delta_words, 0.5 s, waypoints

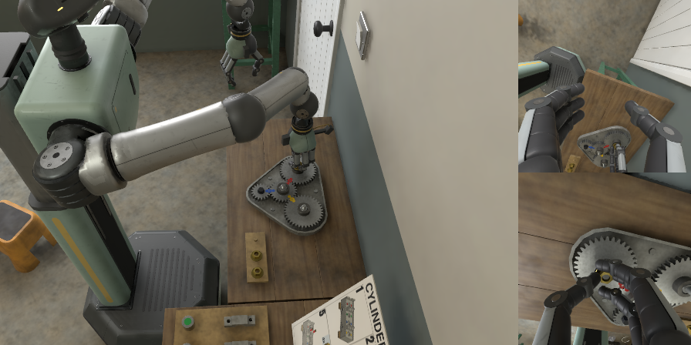R 111 1031 864, 0 100 0, 35 0 -94, 16, tips 0 -15 143, 23 -3 142, 0 18 147, -23 -4 142. L -59 901 1116, 0 100 0, 94 0 34, 60, tips 0 40 145, 23 -38 147, 0 -38 147, -23 -38 147. Base. Camera 1093, -1 78 62, 100 1 0

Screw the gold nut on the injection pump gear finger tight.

R right 1 down 1 near 1 cw 11 close 14t500515494i500500500m500481493r500499500 L right 1 tipaway 0 close 1t500499500i500500500m500500500r500500500 B500499500
